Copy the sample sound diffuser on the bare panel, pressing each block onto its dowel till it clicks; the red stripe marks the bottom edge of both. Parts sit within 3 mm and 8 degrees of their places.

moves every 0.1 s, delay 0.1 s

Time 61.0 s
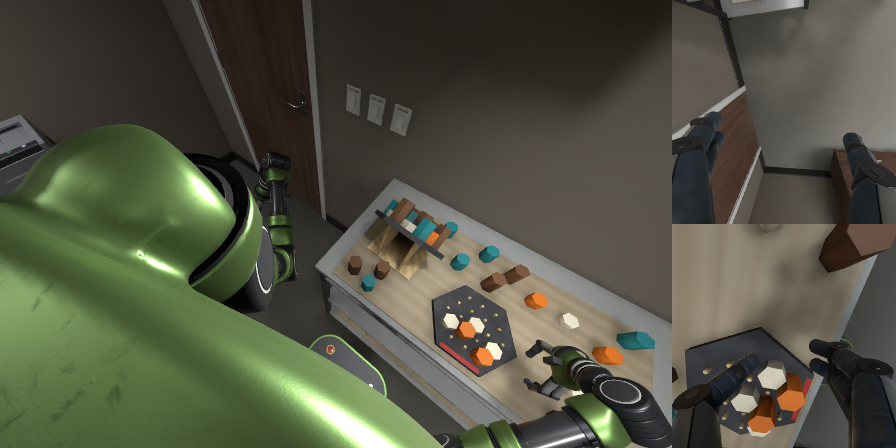C557 R638685251498600499464498407054t500464645i512535646m488535646e555657208 L435691399494597523425511435126t500575645i512426647m488426647e461650313

R565496476501515498500
R564504477501515498500
R561513478500515498500
R552519481500513499500
R542521484500510499500
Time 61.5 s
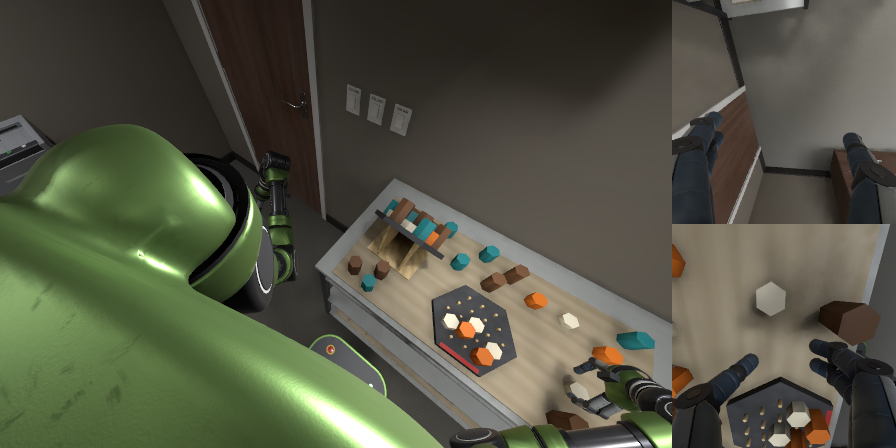C557 R664685242499600500445499416055t500463646i512535646m488535646e574655211 L435691399494597523425511435126t500575645i512426647m488426647e461650313

R529521489500507499500
R518519493
R509515496500502498500
R503511498
R501507499500501499500
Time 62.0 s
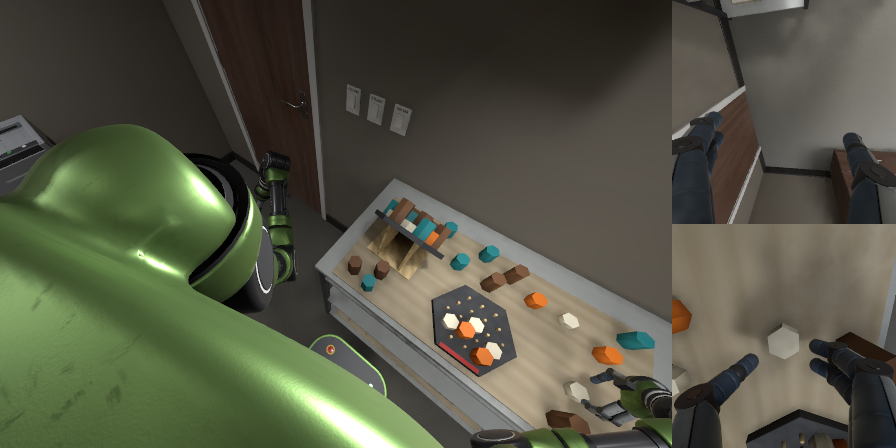C557 R676693238499600500437500422055t500463646i512535646m488535646e581652212 L435691399494597523425511435126t500575645i512426647m488426647e461650313

hold
hold
R499500499
hold
hold
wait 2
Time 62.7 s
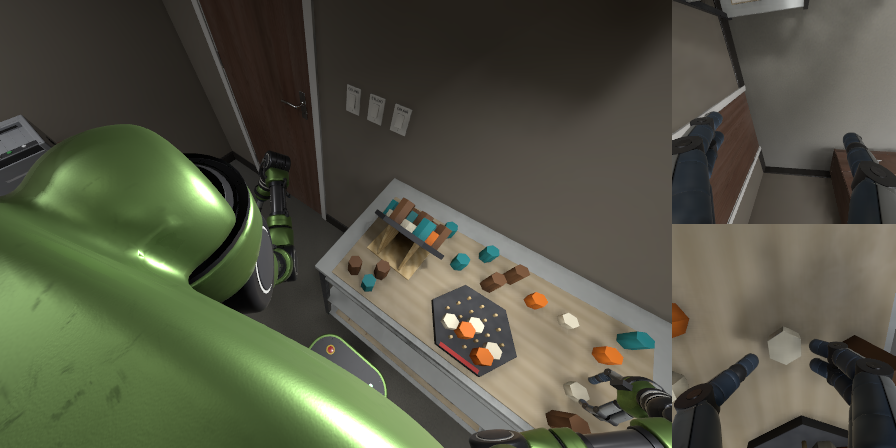C557 R676695238500600500437500423055t500463646i512535646m488535646e581653211 L435691399494597523425511435126t500575645i512426647m488426647e461650313

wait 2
R498506500
R498513500
R498519499
R499521499
R499517499
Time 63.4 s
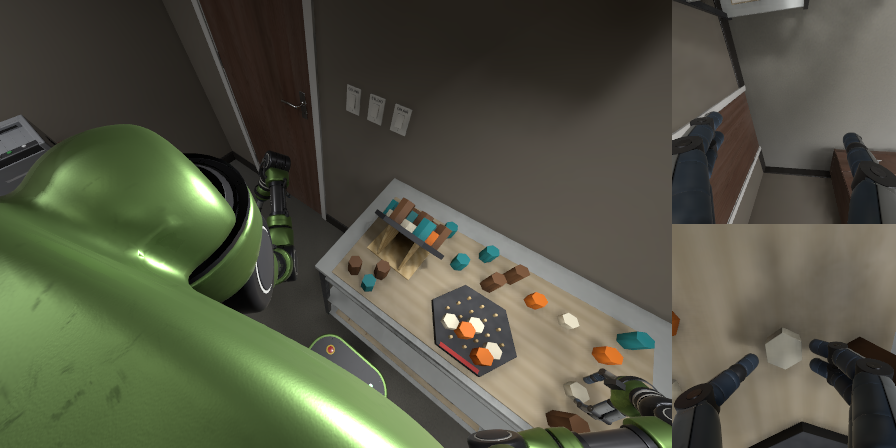C557 R676699238500600500437500423055t500463646i512535646m488535646e580653211 L435691399494597523425511434126t500575645i512426647m488426647e461650313

R499512499
hold
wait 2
R500500499
hold
hold
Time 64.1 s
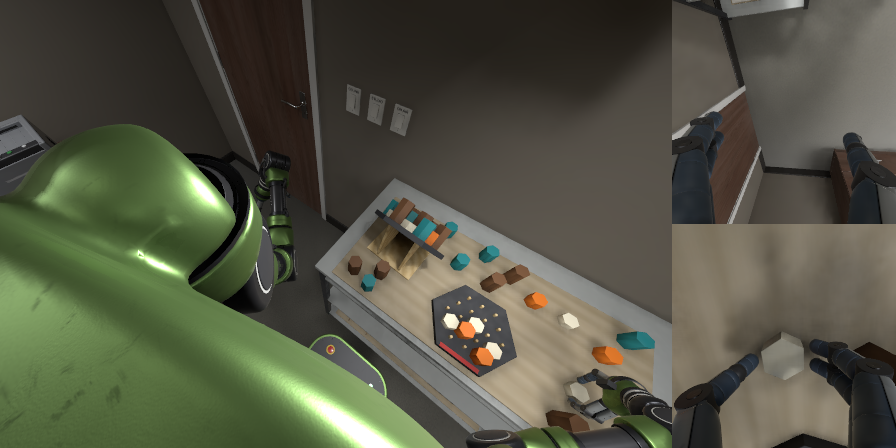C557 R676703238500600500437500423055t500463646i512535646m488535646e579653211 L435691399494597523425511434126t500575645i512426647m488426647e461650313

R500500499t500505500i500495500m500495500
hold
R500501499t500505500m500495500
Rt500506500i500495500m500495500
Rt500505500i500495500m500495500
R499498500t500506500i500495500m500495500
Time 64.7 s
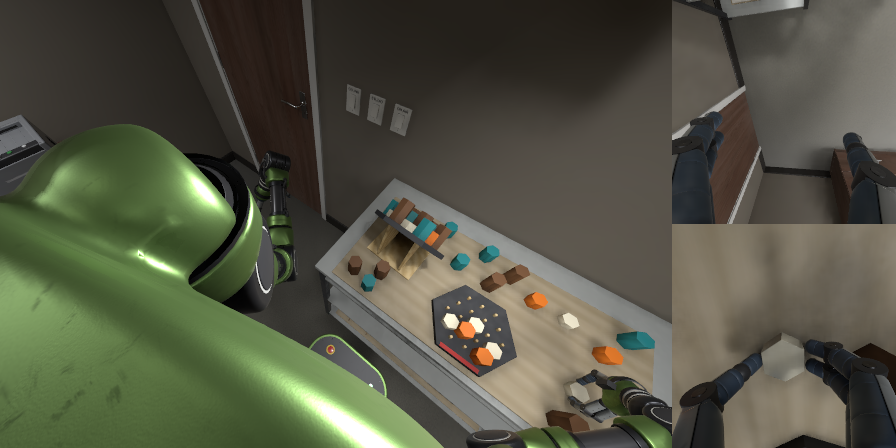C557 R676704238500600500437500423044t500469646i512530646m488530646e579653211 L435691399494597523425511434126t500575645i512426647m488426647e461650313

R499490500t500505498i500497499m500497499
R497481502t500516494i500489497m500489497
R490476509500497500500t500526489i500480494m500480494
R480476519500493501500t500528489i500477493m500477493
R468481530500488501500
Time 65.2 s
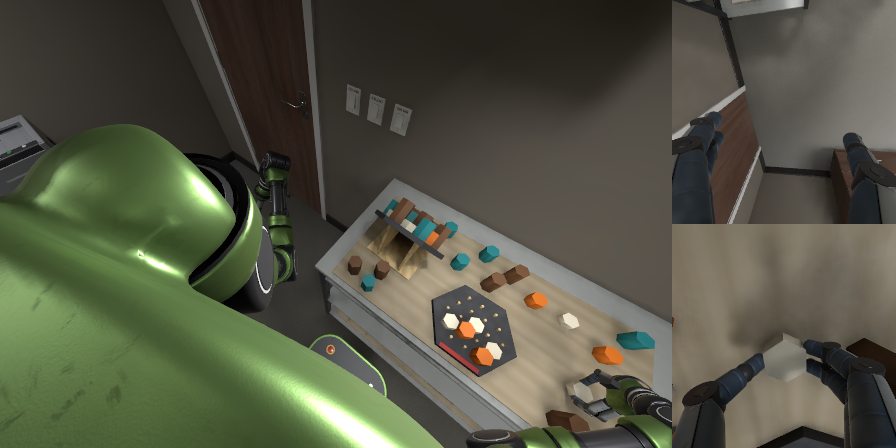C557 R675699239500600500437500422038t500473644i512529646m488529646e579653212 L435691399494597523425511434126t500575645i512426647m488426647e461650313

R459486538499485501500
R454490543499483501500t500526490
R453492545499483501500i500476493
R453492546500483501500
R452493546500483501500
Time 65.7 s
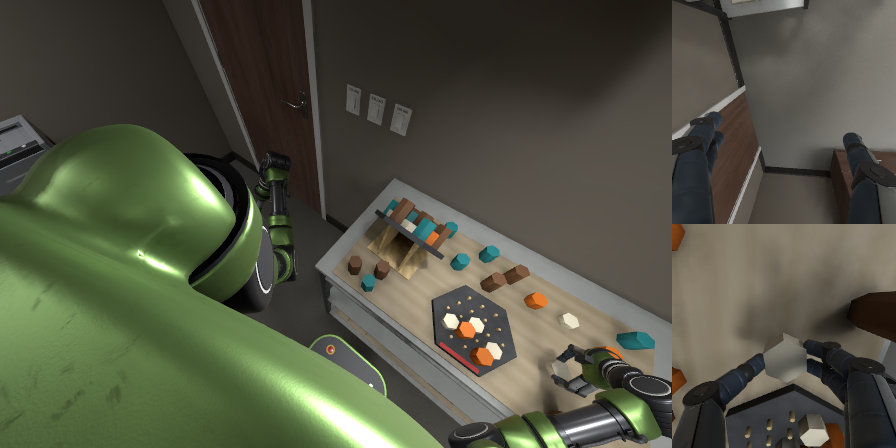C557 R660694253500600498453499412037t500474644i512529646m488528646e571655213 L435691399494597523425511434126t500575645i512426647m488426647e461650313

R452493546500483501500
R453493544500483501500
R458494540500484500500
R464496533500487500500
R474502524500490501500
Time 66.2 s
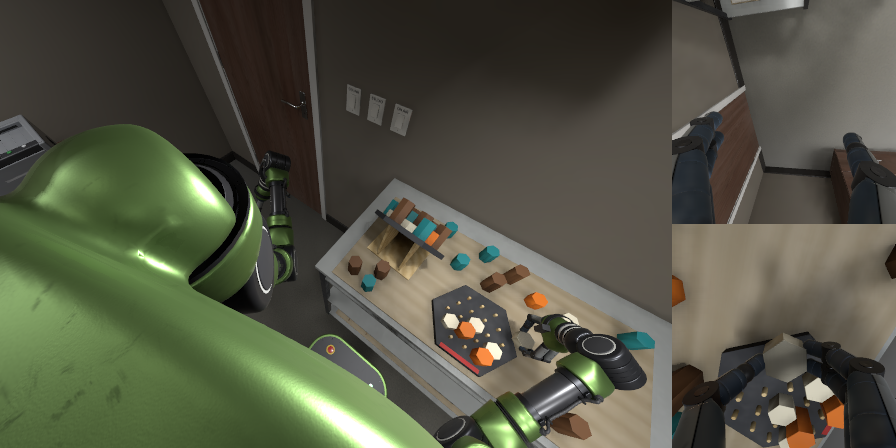C557 R641691272500600497475497403037t500474644i512529646m488528646e565656215 L435691399494597523425511434126t500575645i512426647m488426647e461650313

R483506515500494501500
R491509508
R495509503
R498506501
hold
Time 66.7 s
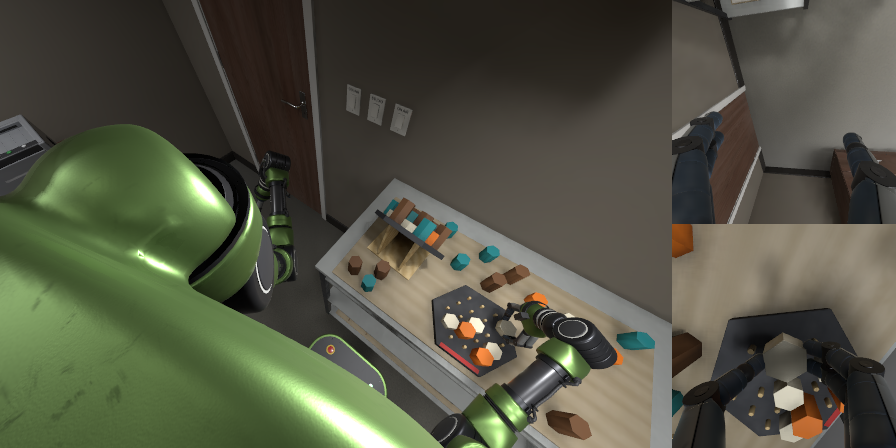C557 R634693279500600497484497401037t500474644i512529646m488528646e563656215 L435691399494597523425511434126t500575645i512426647m488426647e461650313

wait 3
Ri500476492m500476492
hold
R501499498
hold
hold
R500500499
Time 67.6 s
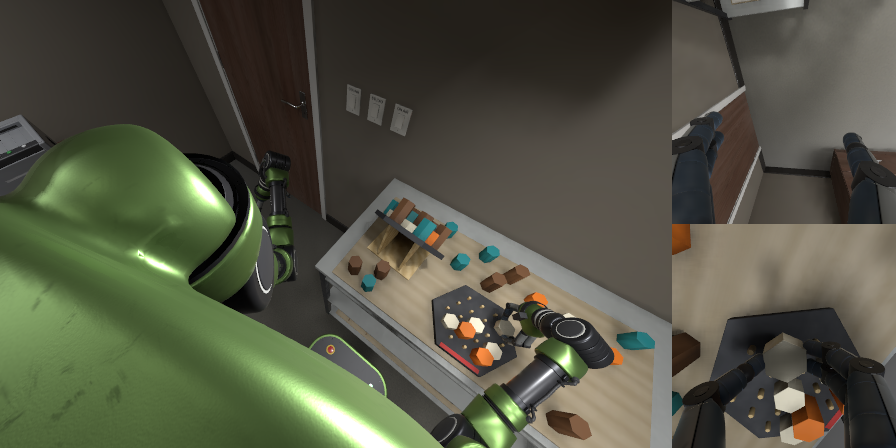C557 R634694279499600497484497401037t500474644i512529646m488528646e563656215 L435691399494597523425511434126t500575645i512426647m488426647e461650313

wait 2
R499501499499499500500t500525491
R499503500499498500500
R499508500
R499513499
R499517499
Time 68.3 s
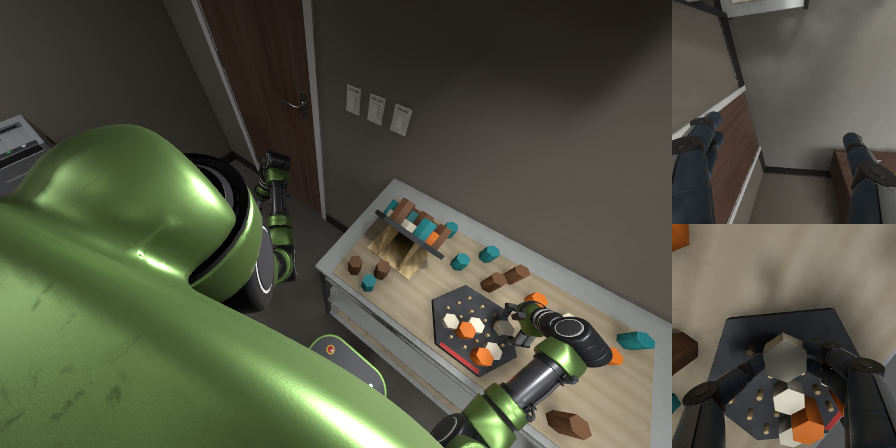C557 R634695279499600496486496401037t500474644i512528646m488528646e563656215 L435691399494597523425511434126t500575645i512426647m488426647e461650313

R500517499
R500512499
R500507499500500499500
hold
hold
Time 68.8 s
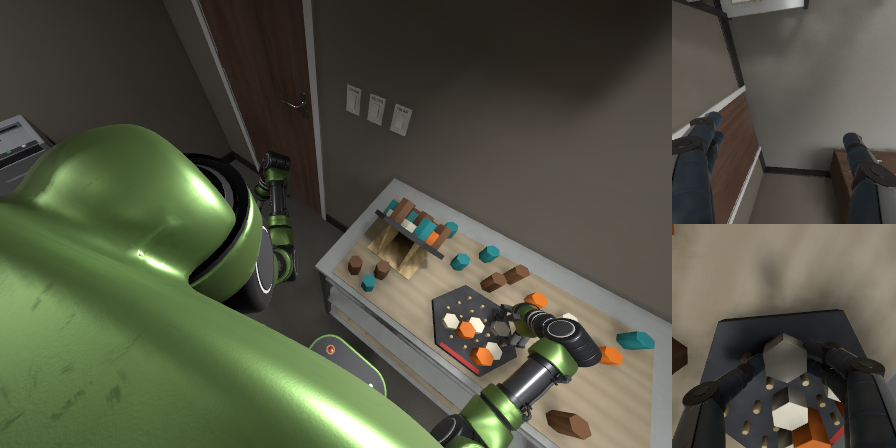C557 R634700280500600496486496401037t500474644i512528646m488528646e562656215 L435691399494597523425511434126t500575645i512426647m488426647e461650313

hold
R500501499t500519494i500482495m500482495
R500498499t500507499i500494499m500494499
R500489499t500499500i500501500m500501500
R503479498t500498500i500502500m500502500
R517474495t500497500i500503500m500503500
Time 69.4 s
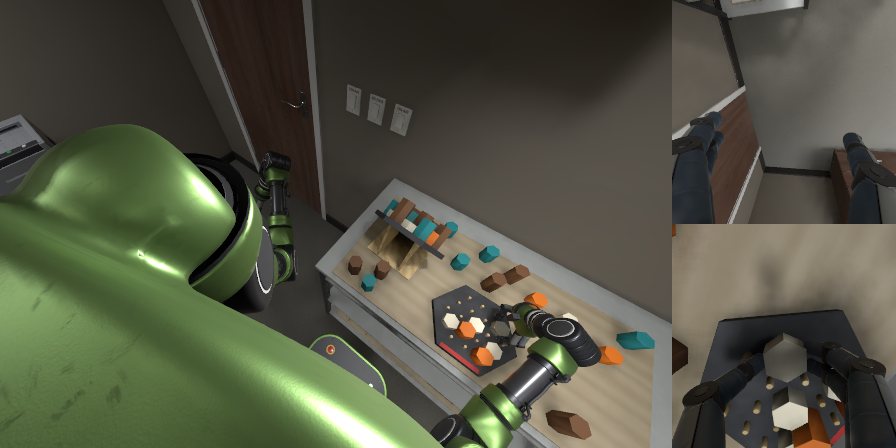C557 R634700280500600496486496401039t500473645i512529646m488529646e562656215 L435691399494597523425511435126t500575645i512426647m488426647e461650313

R533475490500501499500
R550482486500502498500t500496500
R562488483501503498500
R570492482501503497500t500497501
R572494481501503497500
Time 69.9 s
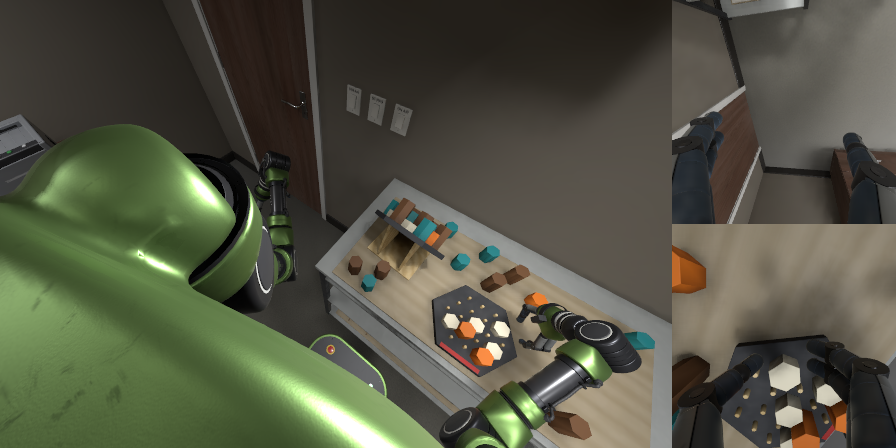C557 R645691277501600496485496401046t500469645i512532646m488532646e571655218 L435691399494597523425511434126t500575645i512426647m488426647e461650313

R572494481500502496500
R572494481500502496500t500499500
R572494481500502496500
R572494481501503496500
R572494481501503496500
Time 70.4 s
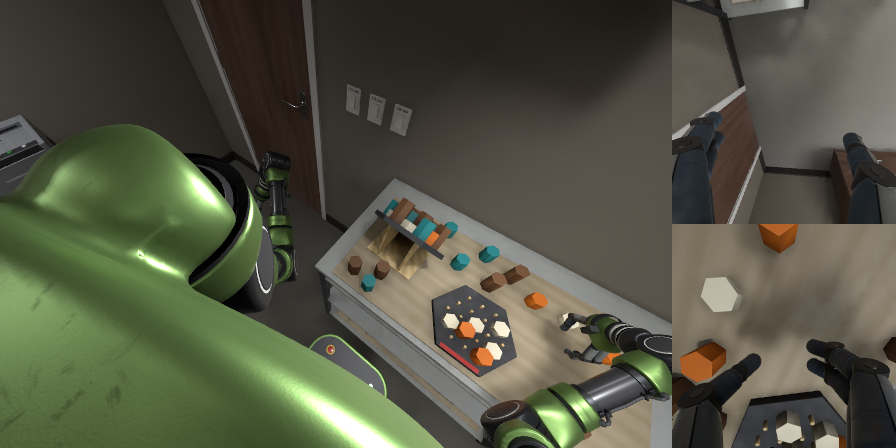C557 R674689270505600497481498402049t500466645i512533646m488532646e591647222 L435691399494597523425511435126t500575645i512426647m488426647e461650313

R571493481501503496500
R563494483
R553496486500502497500
R538501489
R526506493500501497500
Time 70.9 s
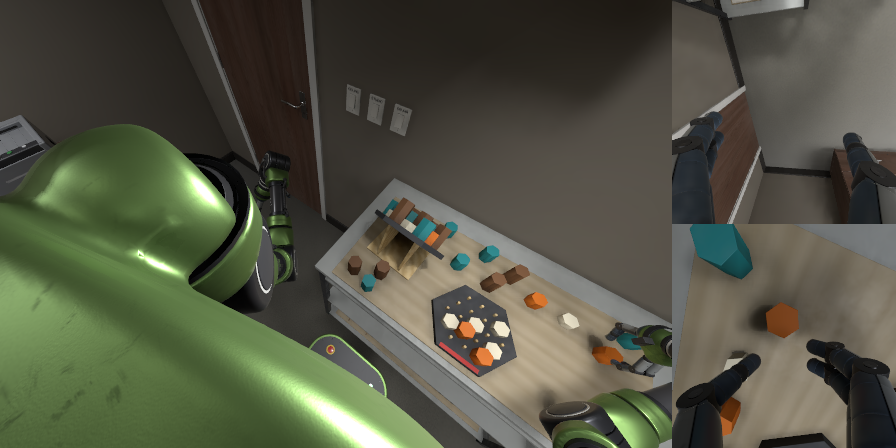C557 R704687262509600497478499403049t500466645i512533646m488532646e611634224 L434691399494597523425511435126t500575645i512426647m488426647e460650313

R514508495
R507508497
hold
R500503499
hold
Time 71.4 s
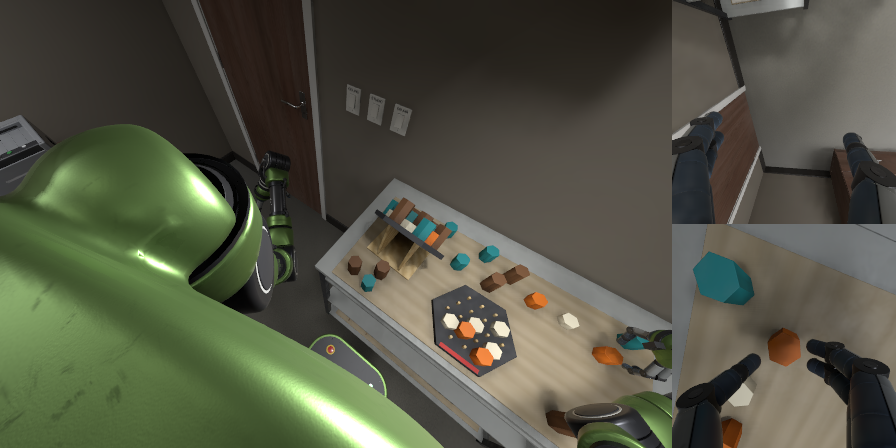C557 R711690260511599497477500403049t500466645i512533646m488532646e617629224 L434691399494597523425511435126t500575645i512426647m488426647e460650313

hold
R499499500
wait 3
R498498500
hold
hold
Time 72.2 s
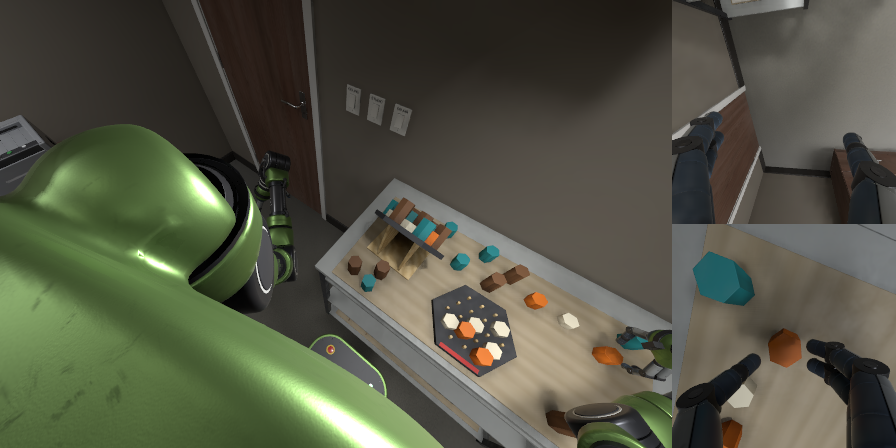C557 R711690261511599497477500403049t500466645i512533646m488532646e617629224 L434691399494597523425511435126t500575645i512426647m488426647e460650313

hold
hold
R499506499t500497500i500504500m500504500
R498513499
R498519500i500503500
R498521500
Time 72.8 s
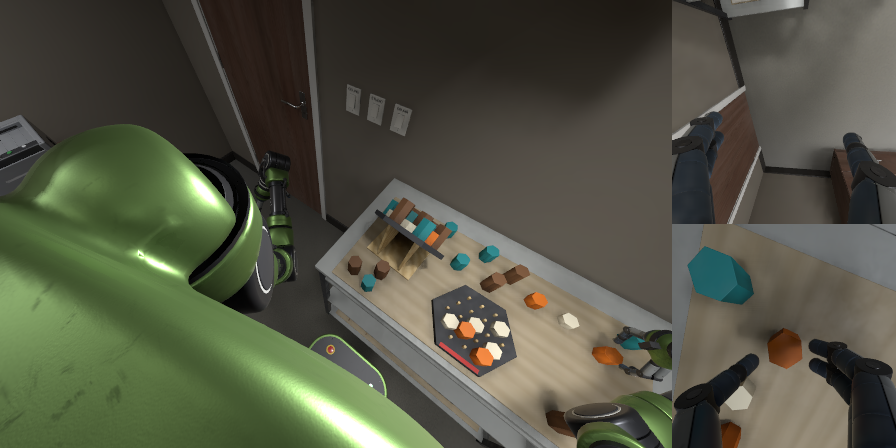C557 R711693261511599497477500403054t500464645i512535646m488535646e617629224 L434691399494597523425511435126t500575645i512426647m488426647e460650313

R499517500
R499512499
hold
hold
R499500499
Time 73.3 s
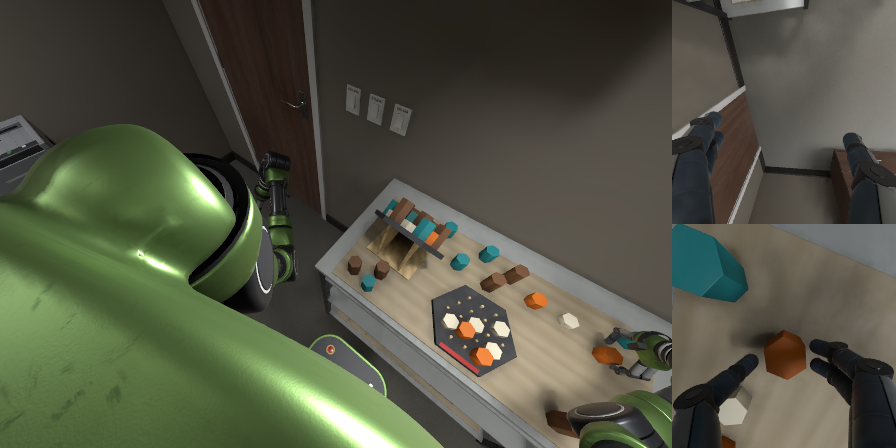C557 R710699261511599497477500403056t500463645i512536646m488536646e617628224 L434691399494597523425511434126t500575645i512426647m488426647e460650313

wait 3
Rt500504500i500496500m500496500
R499500499t500505500i500495500m500495500
Rt500505500i500495500
R499501499t500505500i500495500m500495500
Rt500505500i500495500m500495500
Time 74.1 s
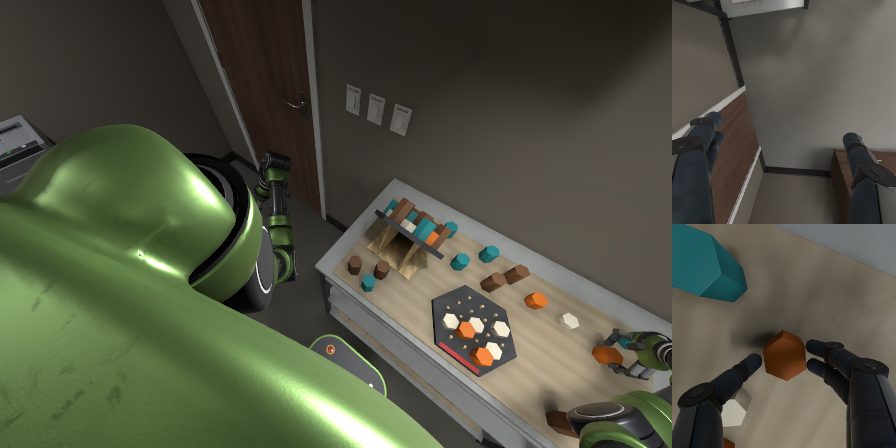C557 R710699261511599497477500403048t500467645i512532647m488532646e617628224 L434691399494597523425511434126t500575645i512426647m488426647e460650313

R499497500t500505500i500495500m500495500
R495490500t500500501i500499500m500499500
R489482501t500510497i500492498m500493498
R475481503t500522493i500484496m500485496
R460483506500499501500t500530488i500478493m500478493
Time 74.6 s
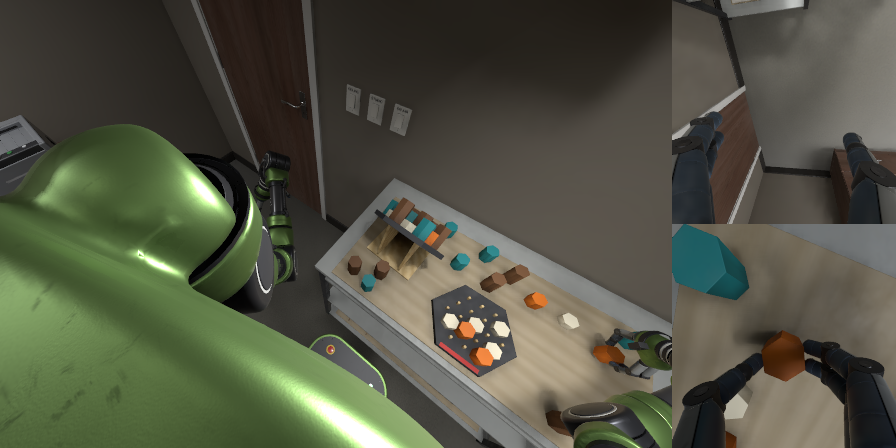C557 R709696261511599497477500403039t500471645i512528646m488528646e616630224 L434691399494597523425511434126t500575645i512426647m488426647e460650313

R445486508t500527489i500478493
R436488510500498501500t500527489i500476493m500476493
R431489510i500476492
R430489510499498500500
R430489510
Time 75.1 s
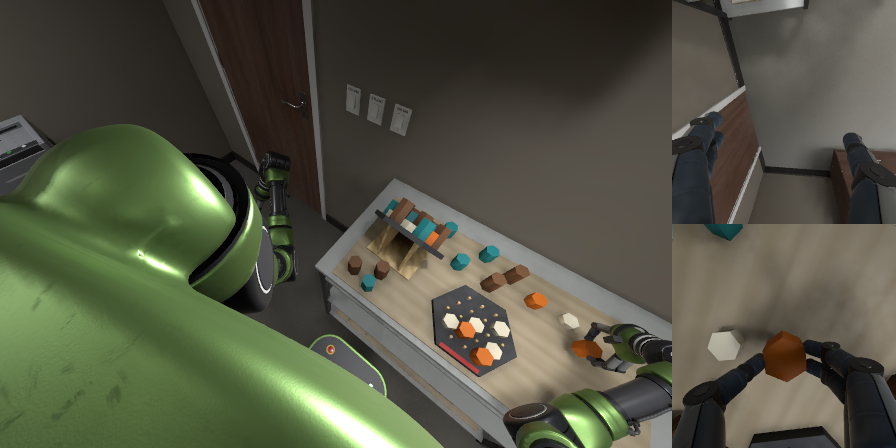C557 R687691265511599498478500402037t500473644i512528646m488528646e597644222 L435691399494597523425511434126t500575645i512426647m488426647e461650313

R430489511499498501500
R430489511499498501500
R430489511499498501500
R430490511499498501500
R430490510
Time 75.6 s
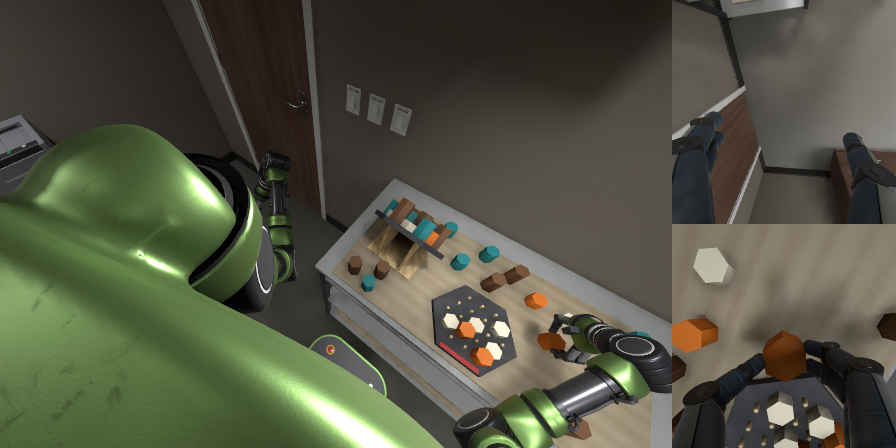C557 R659686270512599496481498402037t500473644i512528646m488528646e576653218 L435691399494597523425511434126t500575645i512426647m488426647e461650313

R430490510500498501500
R431491510500498501500
R438493509
R448496507499499501500
R462501505
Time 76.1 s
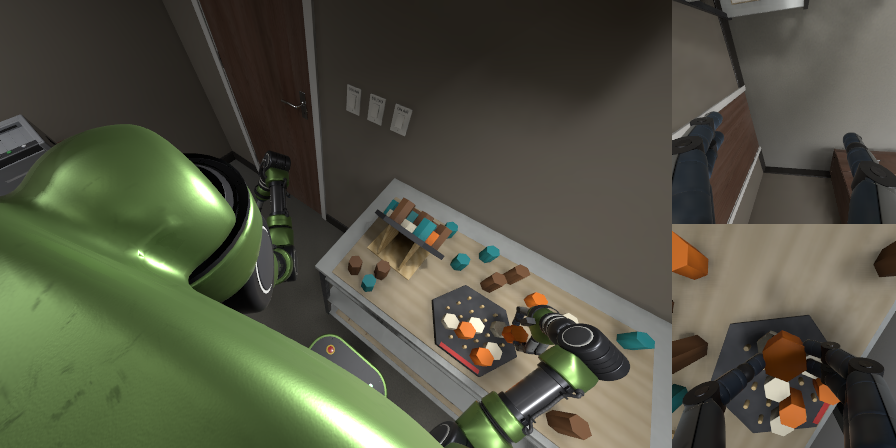C557 R632683274511599496483498401037t500473644i512528646m488528646e558657212 L435691399494597523425511434126t500575645i512426647m488426647e461650313

R475506503500499501500
R486509501
R493509500
hold
hold
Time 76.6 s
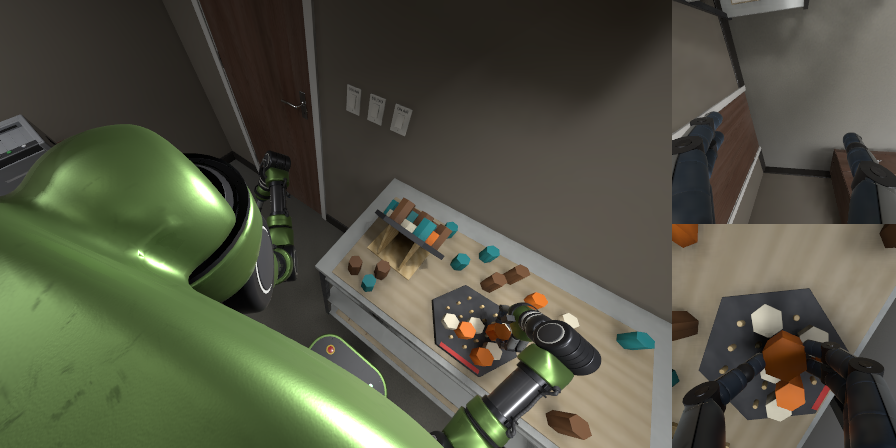C557 R623685276511599496484497401037t500473644i512528646m488528646e552657208 L435691399494597523425511434126t500575645i512426647m488426647e461650313

hold
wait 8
R501500498
hold
hold
hold
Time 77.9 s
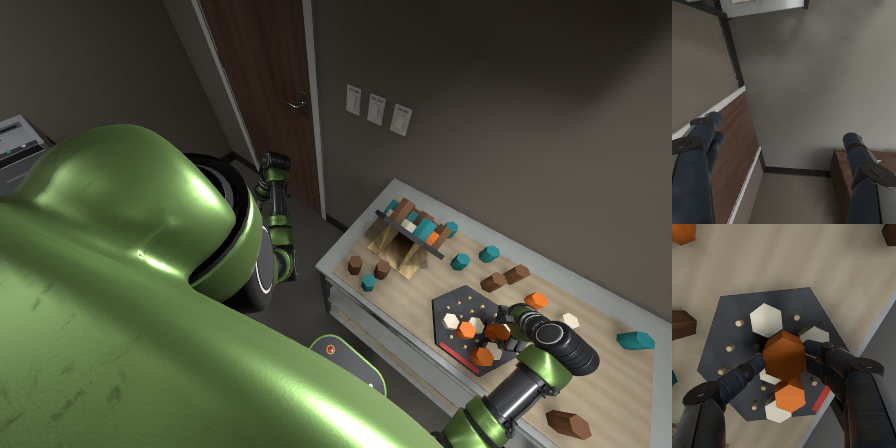C557 R623686275510599496484497401037t500473644i512528646m488528646e552657207 L435691399494597523425511434126t500575645i512426647m488426647e461650313

R500502498
R500504498500500501500
R500508498
R500510498
R500509498
hold
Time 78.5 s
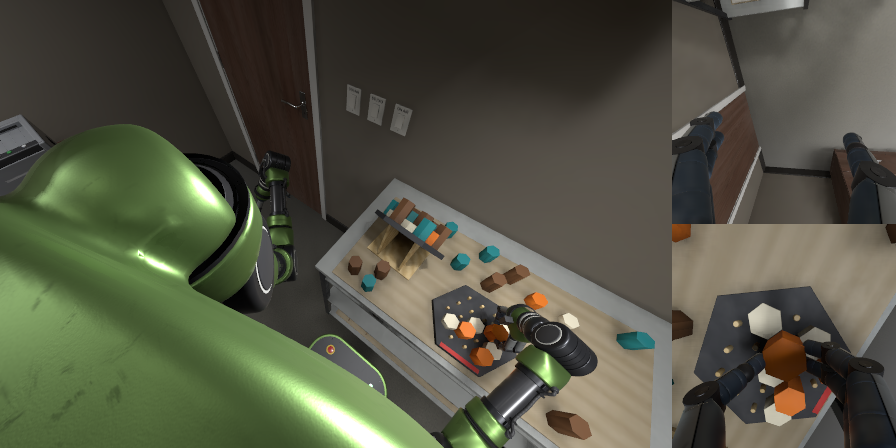C557 R623688275510599496484497401037t500473644i512528646m488528646e552657207 L435691399494597523425511434126t500575645i512426647m488426647e461650313

hold
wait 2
R500500499
R500502499
R500507499
R500512499
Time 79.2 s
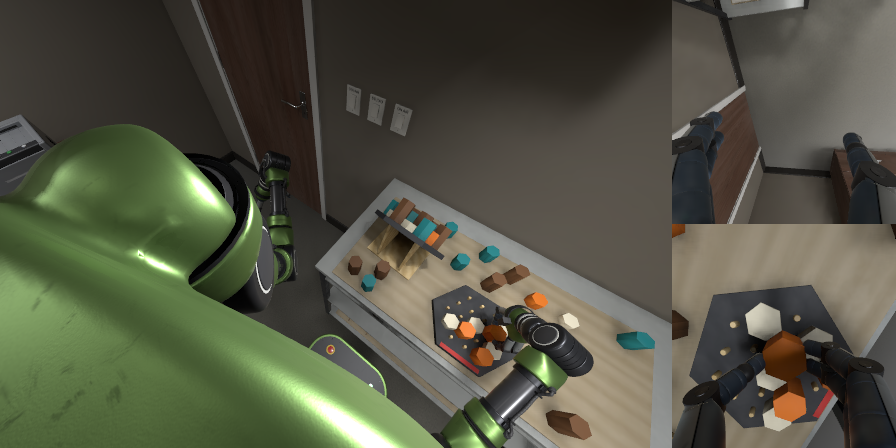C557 R623690275510599496484497401037t500473644i512528646m488528646e551657207 L435691399494597523425511434126t500575645i512426647m488426647e461650313

R500516499
R500517499
R500513499
Rt500526491m500476492
hold
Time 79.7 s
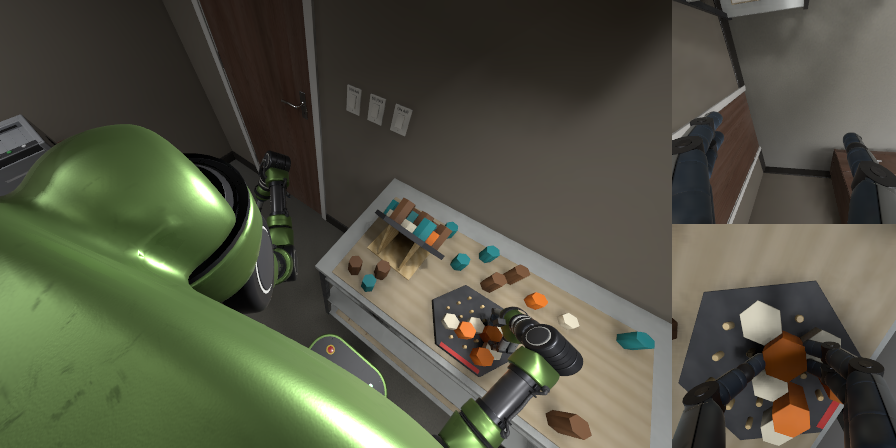C557 R623695275510599496484497401037t500474644i512528646m488528646e551657206 L435691399494597523425511434126t500575645i512426647m488426647e461650313

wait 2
R501502498t500513496i500487497m500487497
R501498498t500499500i500499500m500499500
R501489499t500499500i500501500m500501500
R504481499500501500500t500498500i500503500m500503500
R517476501501504500500t500497500i500504500m500504500
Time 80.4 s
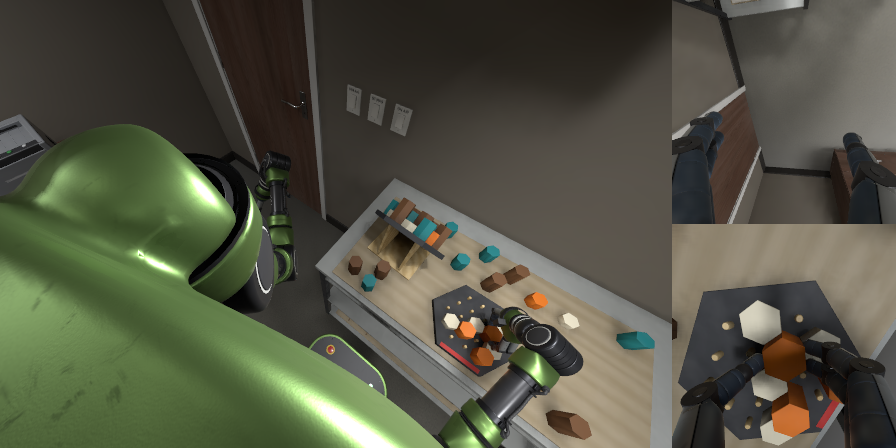C557 R623695275509599495484497401041t500471645i512529647m488529647e551657206 L435691399494597523425511435126t500575645i512426647m488426647e461650313

R532479503501507501500t500493500i500506500m500506500
R549486506501511502500i500505500m500505500
R560493508501513502500t500495501m500503500
R567499509501514502500
R569502508501515502500
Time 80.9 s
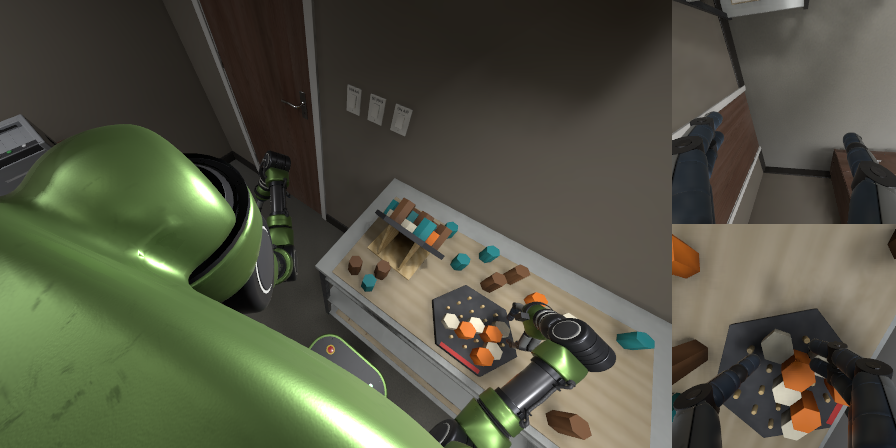C557 R634688277508600496476498403053t500465645i512535646m488535647e561657214 L435691399494597523425511434126t500575645i512426647m488426647e461650313

R570503508502515502500t500499500
R570503508502515502500
R570503509502515501500
R569503509502515501500
R569504509503515501500
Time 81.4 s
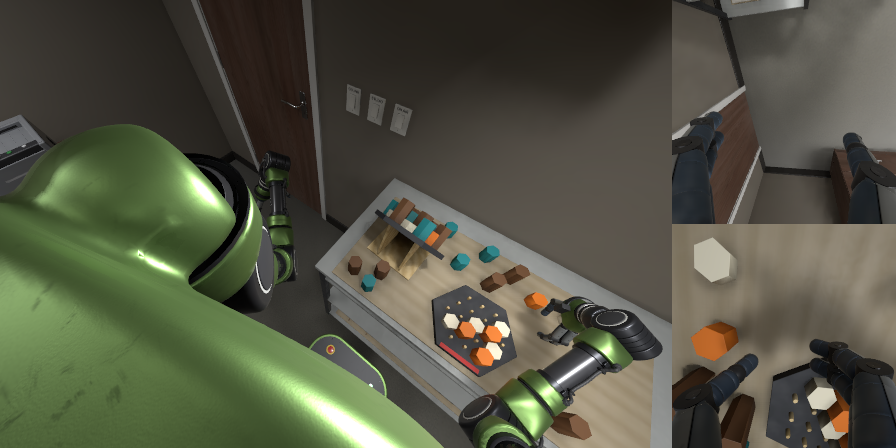C557 R664689281503600496455498411056t500463645i512536646m488536647e582651225 L435691399494597523425511434126t500575645i512426647m488426647e461650313

R568504508503515501500
R561504507503514501500
R551504506502512500500
R536507504501508500500
R523510503501505499500
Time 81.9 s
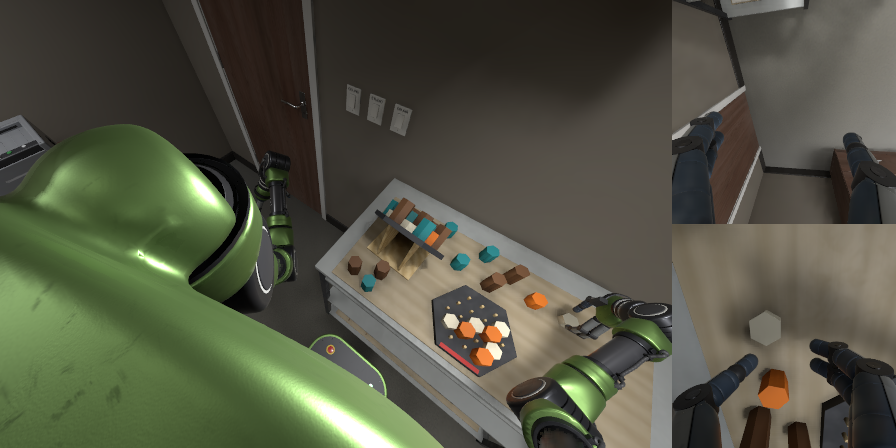C557 R690691285499600499438499421056t500463645i512536646m488536647e602638232 L434691399494597523425511435126t500575645i512426647m488426647e460650312

R512511501501503499500
R506509500
R502505500
hold
hold
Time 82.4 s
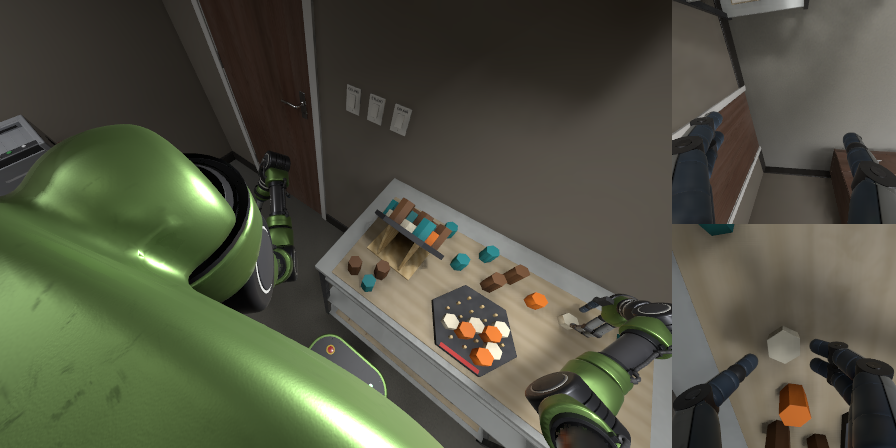C557 R697695286500600500434500425056t500463645i512536646m488536647e607634234 L434691398494597523425511434126t500575645i512426647m488426647e460650312

hold
R499500499
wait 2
R499506499500501500500
R499513499500502500500
R499519499
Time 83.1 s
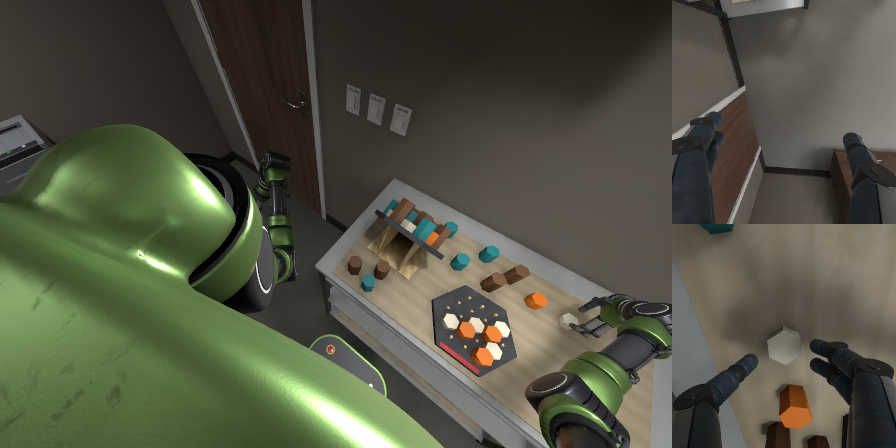C557 R697696286500600500434500425056t500463645i512536646m488536647e607634234 L434691399494597523425511434126t500575645i512426647m488426647e460650312

R499520499
R499517499
R499512499
hold
hold
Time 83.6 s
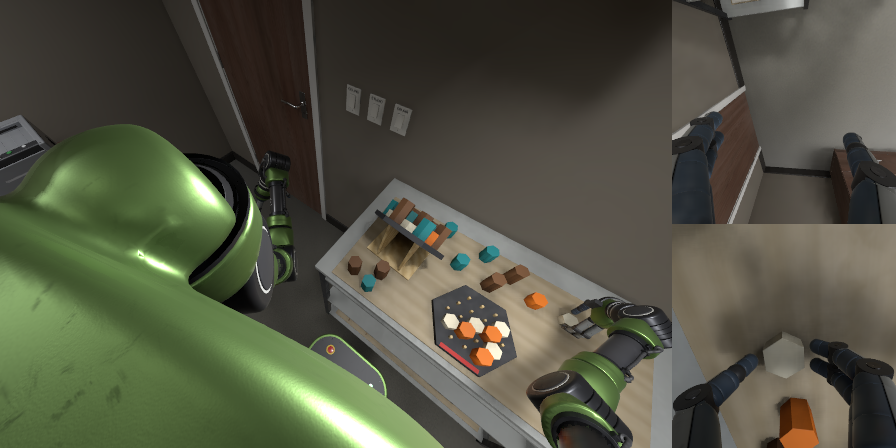C557 R696703286500600500433500426056t500463645i512536646m488536647e608633235 L434691399494597523425511435126t500575645i512426647m488426647e460650312

hold
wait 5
R499500500t500505500i500495500m500495500
hold
R499501499t500505500i500495500m500495500
R499500499t500505500i500495500m500495500
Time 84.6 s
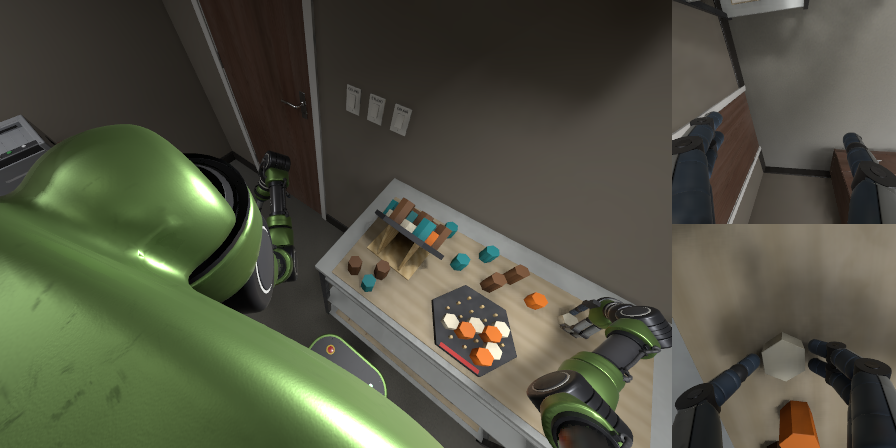C557 R696704286500600500433500426052t500465645i512534646m488534647e608633235 L434691399494597523425511434126t500575645i512426647m488426647e460650312

Rt500505500i500495500m500495500
R499497499t500505500i500495500m500495500
R497489499t500501500i500499500m500499500
R493480500500499500500t500511497i500492498m500492498
R482471502500496500500t500522492i500484495m500484495
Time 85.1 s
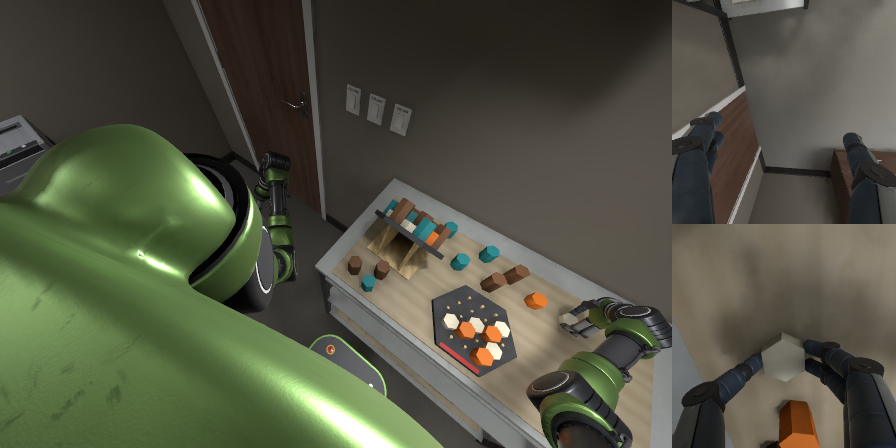C557 R696704286500600500433500426041t500470646i512529647m488528647e607633235 L434691399494597523425511434126t500575645i512426647m488426647e460650312

R469466504500493500500t500529488i500478492m500477492
R455466506499489501500t500527489i500478493
R444470508499487501500t500527490i500477493m500476493
R437477509499485501500m500476492
R432483510499484501500
